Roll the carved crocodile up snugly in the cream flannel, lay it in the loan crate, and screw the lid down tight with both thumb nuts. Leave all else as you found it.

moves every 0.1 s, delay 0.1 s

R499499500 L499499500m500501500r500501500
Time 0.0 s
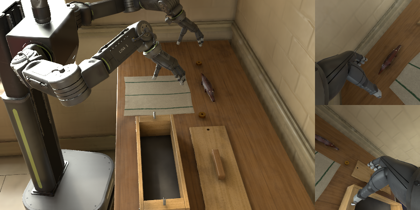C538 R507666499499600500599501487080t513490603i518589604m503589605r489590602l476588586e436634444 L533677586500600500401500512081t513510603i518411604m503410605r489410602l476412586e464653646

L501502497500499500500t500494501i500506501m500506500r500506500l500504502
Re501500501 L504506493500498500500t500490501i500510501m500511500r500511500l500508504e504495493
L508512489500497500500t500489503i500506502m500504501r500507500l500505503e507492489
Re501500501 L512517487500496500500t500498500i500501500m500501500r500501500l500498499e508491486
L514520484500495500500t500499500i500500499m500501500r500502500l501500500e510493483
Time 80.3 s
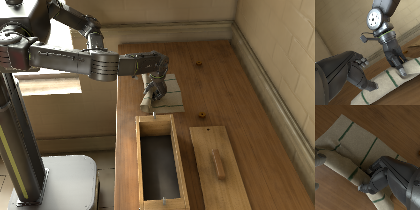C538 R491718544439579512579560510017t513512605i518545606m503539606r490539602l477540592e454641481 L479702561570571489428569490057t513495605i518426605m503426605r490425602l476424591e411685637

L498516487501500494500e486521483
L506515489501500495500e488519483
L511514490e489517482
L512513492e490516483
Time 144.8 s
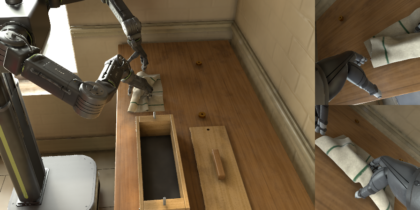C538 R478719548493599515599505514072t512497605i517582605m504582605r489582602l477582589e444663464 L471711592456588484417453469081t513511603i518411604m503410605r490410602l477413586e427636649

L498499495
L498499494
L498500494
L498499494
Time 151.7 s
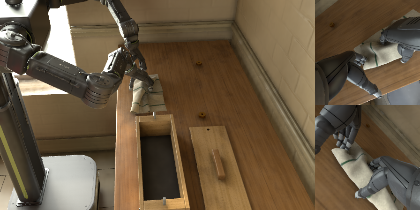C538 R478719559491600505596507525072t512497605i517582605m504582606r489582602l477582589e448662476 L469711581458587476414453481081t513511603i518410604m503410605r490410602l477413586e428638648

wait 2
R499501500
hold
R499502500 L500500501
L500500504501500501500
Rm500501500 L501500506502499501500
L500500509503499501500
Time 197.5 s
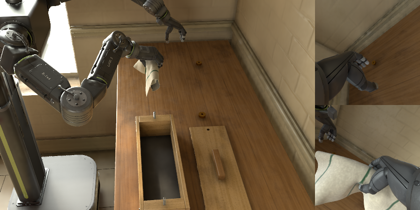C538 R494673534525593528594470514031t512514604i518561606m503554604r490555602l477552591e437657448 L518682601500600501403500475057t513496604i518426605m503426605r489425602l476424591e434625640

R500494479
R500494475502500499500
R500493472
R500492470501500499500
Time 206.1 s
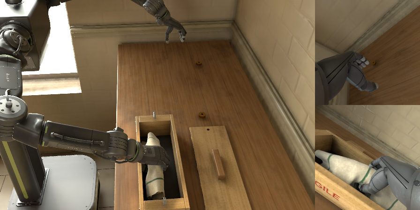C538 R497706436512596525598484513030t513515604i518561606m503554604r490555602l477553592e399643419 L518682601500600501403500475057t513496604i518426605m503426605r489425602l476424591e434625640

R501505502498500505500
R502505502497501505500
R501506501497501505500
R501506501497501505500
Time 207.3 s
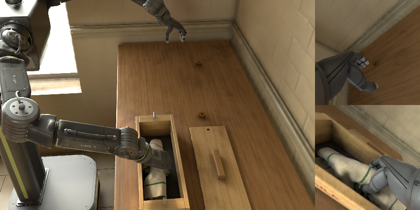C538 R499714437496598517599502512030t513515604i518561606m503554604r490555602l477553592e407647422 L518682601500600501403500475057t513496604i518426605m503426605r489425602l476424591e434625640

R501504501
hold
hold
hold
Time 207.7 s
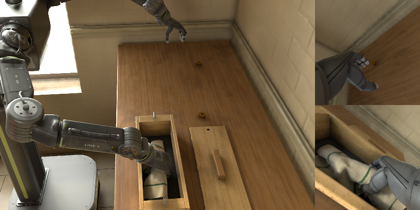C538 R499715437493599515599505511030t513515604i518561606m503554604r490555602l477553592e408648423 L518682601500600501403500475057t513496604i518426605m503426605r489425602l476424591e434625640

hold
R498499501
R496500501500500501500
R495500501499500502500
R495500501499500503500
R496500501
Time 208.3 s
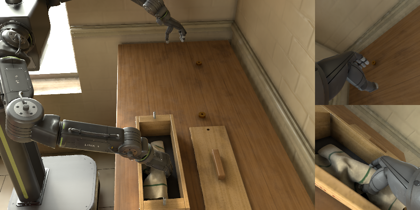C538 R498716437492599514599507511030t513515604i518561606m503554604r490555602l477553592e408647423 L518682601500600501403500475057t513496604i518426605m503426605r489425602l476424591e434625640

R496500501499501502500
R496501501498501502500
R497501501498501502500
R497503501498500502500
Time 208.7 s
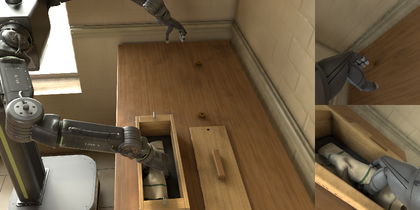C538 R497716437489599513599509510030t513515604i518561606m503554604r490555602l477553592e408647423 L518682601500600501403500475057t513496604i518426605m503426605r489425602l476424591e434625640

R497504501498500502500
R497506501
R498499501500500500500
hold
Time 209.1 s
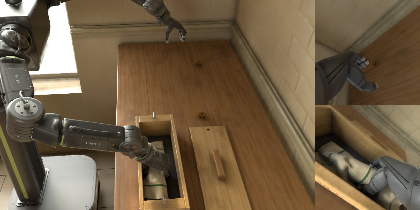C538 R497717437489599512599510510030t513515604i518561605m503554604r490555602l476553592e408648423 L518682601500600501403501475057t513496604i518426605m503426605r489425602l476424591e434625640

hold
hold
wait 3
R499498500499500501500t500512499i499490499m501499500r500499500l500501501
R500497500t500505500i500498500m500507501r500506500l500506501
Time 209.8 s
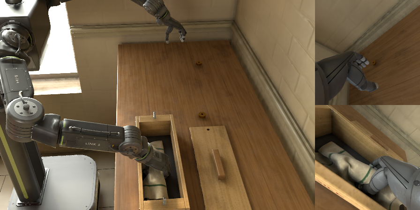C538 R497716437489599512599510510030t513515604i518561605m503554604r490555602l476553592e408647423 L518682601500600501403500475057t513496604i518426605m503426605r489425602l476424591e434625640

R501496500t499495501i500508500m500514501r500513500l498517501
R502496501t499491500i500511499m500517500r500512500l500517500
R502496502t499490500i500511499m500515500r500511500l501512499
R502496502t500494500i500506500m500512500r500508500l502505499
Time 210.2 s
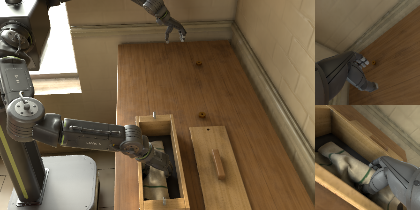C538 R498716436488599512599511510048t512509604i518570605m503568605r489568603l476570593e409647423 L518682601500600501403500475057t513496604i518426605m503426605r489425602l476424591e434625640

R501492501t500498500i500502500m500504500l501503499
R500488500m500499500
R499484499l500502500
R499483499l500502500
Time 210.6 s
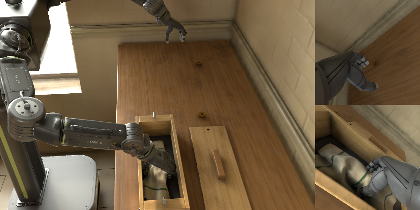C538 R498713437488599512599511510056t512505604i518573605m503574605r489574603l477574592e409647423 L518682601500600501403500475057t513496604i518426605m503426605r489425602l476424591e434625640

R499481498
R499479499
R500476500499500500500
R500474501498500499500
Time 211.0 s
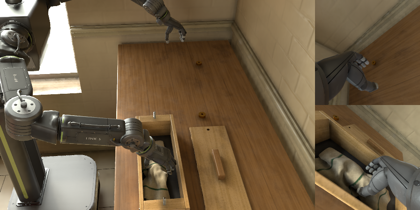C538 R498707436488599511599511510056t512505604i518573605m503573605r489574603l477575592e408645422 L518682601500600501403500475057t513496604i518426605m503426605r489425602l476424591e434625640

R500473501497501499500
R500472501496501498500
R500472501496501498500
R501472502495501498500
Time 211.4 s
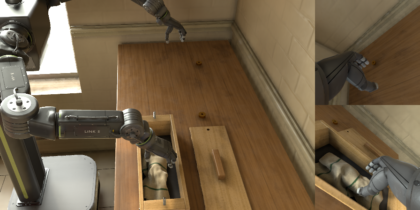C538 R499698436490599508599510509056t512505604i518573605m503573605r489574603l477575592e406642421 L518682601500600501403500475057t513496604i518426605m503426605r489425602l476424591e434625640

R503473502495501498500
R504474504495500498500
R504476504496500498500
R504478504496500498500
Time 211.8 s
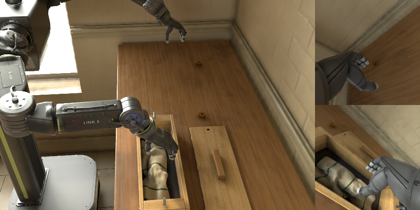C538 R500690436492600502599508508056t512505604i518573605m503573605r489574603l477575592e407640421 L518682601500600501403500475057t513496604i518426605m503426605r489425602l476424591e434625640

R503481503497501499500
R503484503497501499500
hold
hold
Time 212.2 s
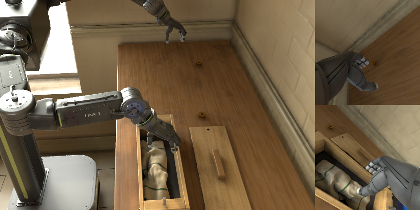C538 R502685437493600499600507507056t512505604i518573605m503573605r489574603l477575592e408640421 L518682601500600501403500475057t513496604i518426605m503426605r489425602l476424591e434625640

hold
hold
Rt505494500i500503500m500506500r500506500l500504499
Rt505496501i500502500l501504498
Rt505492500i500502500m500506500r500506499
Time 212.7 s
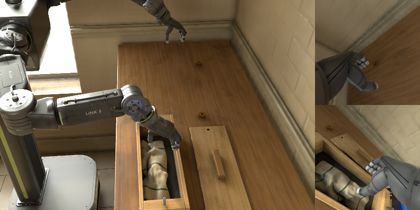C538 R502685437493600499600507507060t515502604i518575605m503576605r489577603l477577591e408640421 L518682601500600501403500475057t513496604i518426605m503426605r489425602l476424591e434625640

Rt504490499i500502500m500505500r500505500
Rt504489498m500503500r500504500l500502499
Rt504490497
Rt504490497
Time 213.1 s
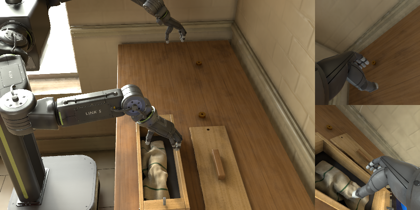C538 R502685437493600499600507507077t521490603i518577605m503582605r489583602l479576591e408640421 L518682601500600501403500475057t513496604i518426605m503426605r489425602l476424591e434625640

Rt504491497i500501500
Rt503492496l499502499
Rt505492495
Rt505494496
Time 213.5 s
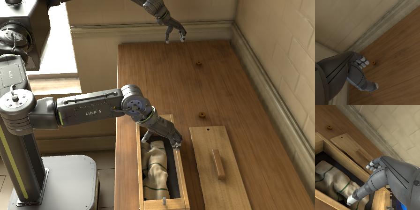C538 R502685437493600499600507507080t525480599i518578605m503582605r489583602l479575591e408640421 L518682601500600501403500475057t513496604i518426605m503426605r489425602l476424591e434625640

Rt501497498l500502499
Rt502499499
hold
R498501500500501499500t508499498i500503500l499507498
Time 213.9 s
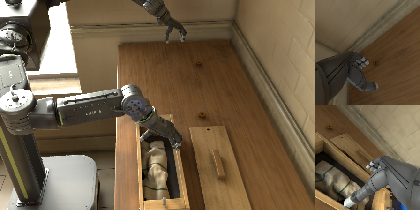C538 R502685437493600499600507507080t529476596i518578605m503582605r489583602l479575592e408640421 L518682601500600501403500475057t513496604i518426605m503426605r489425602l476424591e434625640

R496506498500502498500
R494512496500503497500t508500499i500503500l498507497
R493516494500504496500t508500498i500503500l498507497
R492518493500504496500t510500497l498507497
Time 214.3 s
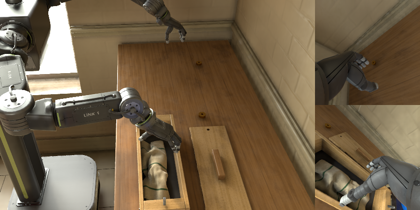C538 R501688436496600499600504504080t539478596i518582605m503582605r489584602l478581589e405640420 L518682601500600501403500475057t513496604i518426605m503426605r489425602l476424591e434625640

R493518493501504496500t512498495
R494514495t511500495
Rt512499494
R497503499500501499500t511498492
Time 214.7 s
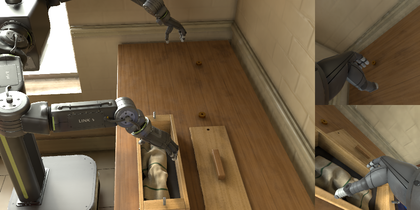C538 R499693433499600500600501500080t556479590i518583605m503582605r489584602l476586587e403640419 L518682601500600501403500475057t513496604i518426605m503426605r489425602l476424591e434625640

Rt510499493
Rt511500492
Rt509501494
Rt504503499
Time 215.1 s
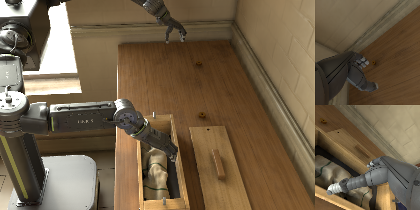C538 R499693433500600500600500500080t567479581i518583605m503582605r489584602l476586587e402640419 L518682601500600501403500475057t513496604i518426605m503426605r489425602l476424591e434625640

Rt510505494
Rt511505492
Rt510504492
Rt510504490
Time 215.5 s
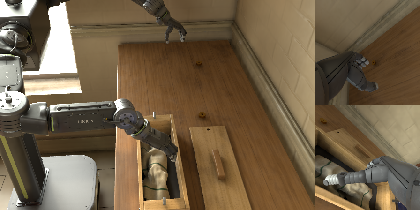C538 R499693433499600500600501500080t580485573i518583605m503582605r489584602l476586587e402640419 L518682601500600501403500475057t513496604i518426605m503426605r489425602l476424591e434625640

Rt508504492
Rt507504492
Rt507504491
Rt507504491
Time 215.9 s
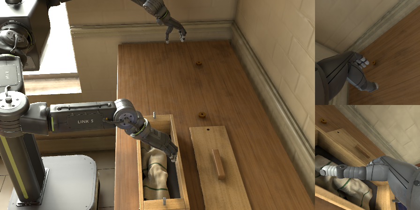C538 R499693433499600500600501500079t590490562i518583605m503582605r489584602l476586587e402640419 L518682601500600501403500475057t513496604i518426605m503426605r489425602l476424591e434625640

Rt505503492
Rt506504490
Rt505503489
Rt505504490
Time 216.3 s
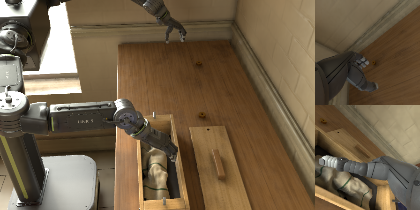C538 R499693433499600500600501500074t596496552i518583605m503582605r489584602l477586587e402640419 L518682601500600501403500475057t513496604i518426605m503426605r489425602l476424591e434625640

Rt504504489
Rt504504490
R499501501t503504488
R499505501t503504489
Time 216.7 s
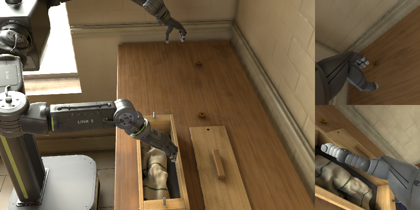C538 R499694433499600500600501500066t602504538i518583605m503582605r489584602l476586587e402640419 L518682601500600501403500475057t513496604i518426605m503426605r489425602l476424591e434625640

R499510501t502503489
R499514501
R499517501
R499520502
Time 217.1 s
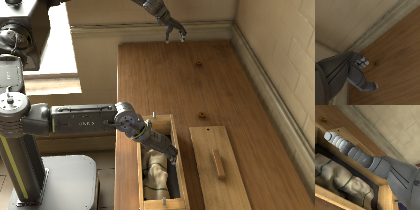C538 R499698433499600500600501500063t603506530i518583605m503582605r489584602l476586587e403641420 L518682601500600501403500475057t513496604i518426605m503426605r489425602l476424591e434625640

R499521502
R499523502
R498523501
R498522500
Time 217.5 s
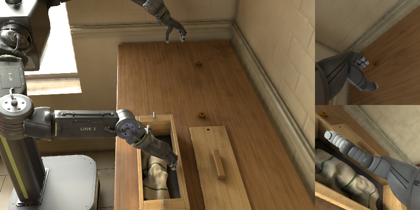C538 R499706433499600500600501500063t603506529i518583605m503582605r489584602l476586587e404643420 L518682601500600501403500475057t513496604i518426605m503426605r489425602l476424591e434625640

R498521500
R499520499
R499518500
R499516500
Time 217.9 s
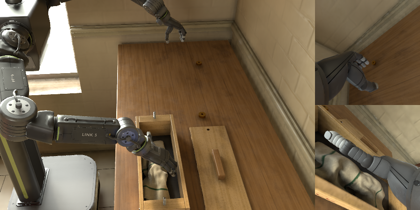C538 R499713433499600500600501500063t603506529i518583605m503582605r489584602l476586587e405645421 L518682601500600501403500475057t513496604i518426605m503426605r489425602l476424591e434625640

R499511501
R498506501
hold
hold
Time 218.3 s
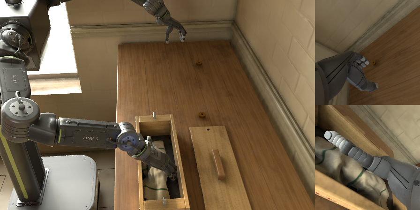C538 R499715433499600500600501500063t603506529i518583605m503582605r489584602l476586587e405646421 L518682601500600501403500475057t513496604i518426605m503426605r489425602l476424591e434625640

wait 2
R499499501500500501500
R499499501500500502500e506498502
R499499502500500504500l501500500
R499499502499500505500
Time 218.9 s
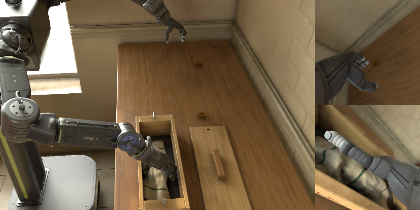C538 R499715433498600500600502500063t603506529i518583605m503582605r489584602l476586587e406646422 L518682601500600501403500475057t513496604i518426605m503426605r489425602l476424591e434625640

R498499502499500506500
R497499501499500505500
R496499501500500505500
R496499501500500504500
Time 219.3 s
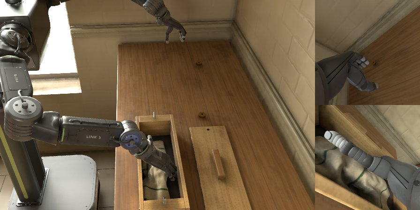C538 R498715433492600499600508500063t603506529i518583605m503582605r489584602l476586587e408646422 L518682601500600501403500475057t513496604i518426605m503426605r489425602l476424591e434625640

R496499501500500504500
R495499501
R494499501
R492499501
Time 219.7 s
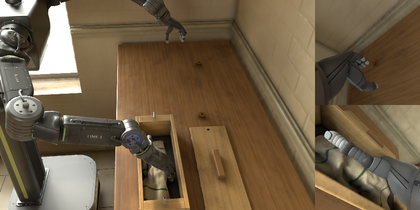C538 R497715433488599500599512500063t603506529i518583605m503582605r489584602l476586587e408646422 L518682601500600501403500475057t513496604i518426605m503426605r489425602l476424591e434625640

R491499501
R491499501
R491498500
R490499501
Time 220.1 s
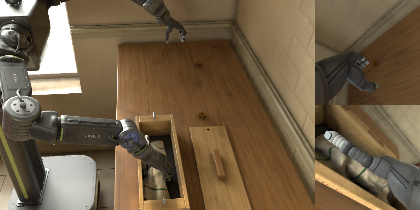C538 R495715434488599499599512500064t603506529i518583605m503582605r489584602l476586587e406645421 L518682601500600501403500475057t513496604i518426605m503426605r489425602l476424591e434625640

R490499501
R490499501
R491499501
R491499500
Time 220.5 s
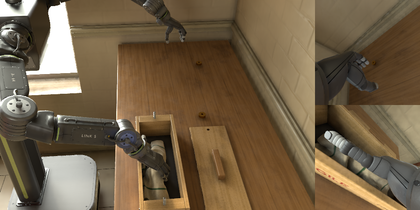C538 R492715434488599499599512500064t603506529i518583605m503582605r489584602l476586587e404644420 L518682601500600501403500475057t513496604i518426605m503426605r489425602l476424591e434625640

R492500500
R494499500
R496499500
hold
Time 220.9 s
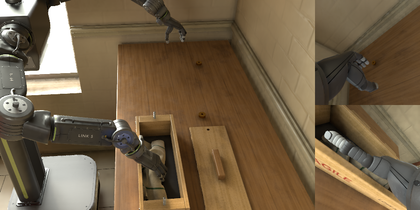C538 R490715433488599499599512500064t603506529i518584605m503582605r489584602l476586587e402643420 L518682601500600501403500475057t513496604i518426605m503426605r489425602l476424591e434625640

hold
hold
R503499503499501499500
R507499506499501498500
R511498510500500497500
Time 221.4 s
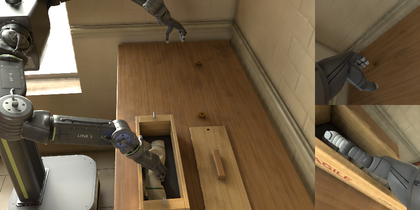C538 R490715433488599499599512499064t603506529i518584605m503582605r489584602l476586587e403643420 L518682601500600501403500475057t513496604i518426605m503426605r489425602l476424591e434625640

R512498513500500496500
R511498516500500496500
R509498519500500495500
R506498522500499495500
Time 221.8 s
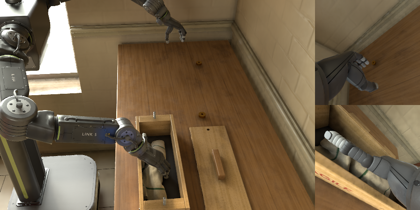C538 R495715438493600499600507499064t603506529i518583605m503582605r489584602l476586587e405645421 L518682601500600501403500475057t513496604i518426605m503426605r489425602l476424591e434625640

R505499524500498495500
R504500526500497497500
R503501526501497498500
R501501525500497499500
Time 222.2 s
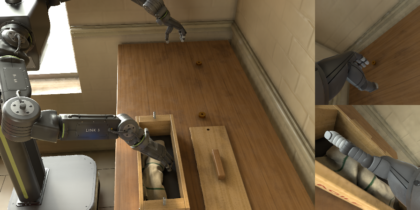C538 R497715446497600499600503502064t603506529i518583605m503582605r489584602l476586587e407647422 L518682601500600501403500475057t513496604i518426605m503426605r489425602l476424591e434625640

R499501523500497500500
R497500522500497501500
R496499519500497501500
R496499513
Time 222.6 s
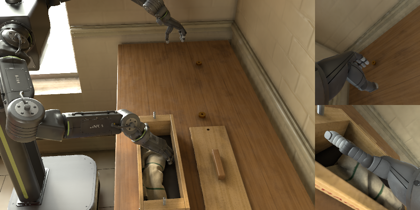C538 R497716452497600499600504505064t603506529i518583605m503582605r489584602l476586587e409648423 L518682601500600501403500475057t513496604i518426605m503426605r489425602l476424591e434625640

hold
hold
R499499501
hold
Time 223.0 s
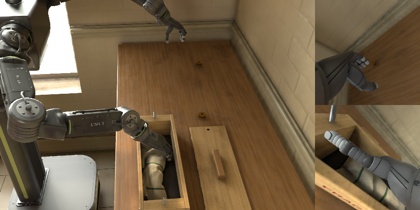C538 R496716454496600499600504506064t603506529i518583605m503582605r489584602l476586587e409648423 L518682601500600501403500475057t513496604i518426605m503426605r489425602l476424591e434625640

hold
R499498501500500501500
R498498500500499501500
R497498500500499502500
R496498500500499503500
R495498500500499503500
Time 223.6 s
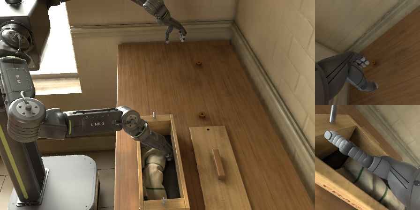C538 R496715454494600499600506507064t603506529i518583605m503582605r489584602l476586587e409648423 L518682601500600501403500475057t513496604i518426605m503426605r489425602l476424591e434625640

R494498500500499503500
R493498500500499503500
R493498499500499503500
R493498499500499503500
